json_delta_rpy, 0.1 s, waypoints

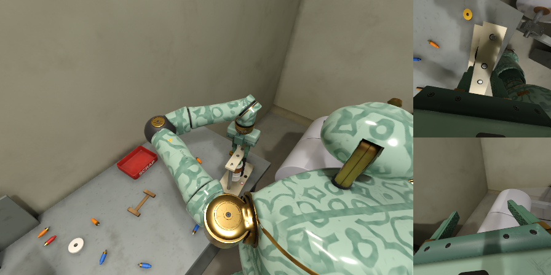R 521 -341 1007, 92 -20 -34, -21 -98 2, 110. L 432 116 975, -1 0 -100, -60 -80 1, 38. Base. Camera -115 312 1594, 72 -8 -69, -11 -99 1

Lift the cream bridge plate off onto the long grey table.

{"right": {"position": {"x": -0.4, "y": 0.1, "z": 1.2}, "rotation": {"roll": -0.1, "pitch": -0.9, "yaw": 0.0}}, "left": {"position": {"x": -0.3, "y": -0.5, "z": 30.1}, "rotation": {"roll": 0.4, "pitch": -0.3, "yaw": 0.6}, "grip": 0.00}, "base": {"forward": 0.1, "left": 0.1, "turn_left": 0.0}}
